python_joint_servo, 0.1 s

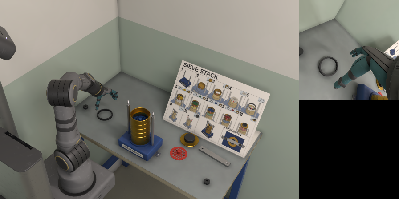R joints 91 -2 121 126 -44 30 73, 428 153 98, -1 0 -100, 99 -15 -1, 81, tips 13 -14 102, 18 93 102, 3 93 103. Torso joints 427. Base. Camera -506 -713 1207, 63 42 -65, 56 -83 1
arm.servo_j([1.587, -0.034, 2.112, 2.208, -0.768, 0.532, 1.280])
arm.gripper.move(0.081)
arm.move_thumb(0.013, -0.014, 0.102)
arm.move_index(0.018, 0.093, 0.102)
arm.move_middle(0.003, 0.093, 0.103)
torso.move(0.427)
base.move(0.000, 0.000, 0.000)

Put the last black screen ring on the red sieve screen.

arm.servo_j([1.640, -0.267, 2.162, 2.172, -0.580, 0.389, 1.258])
arm.move_index(0.018, 0.094, 0.102)
arm.move_middle(0.003, 0.094, 0.103)
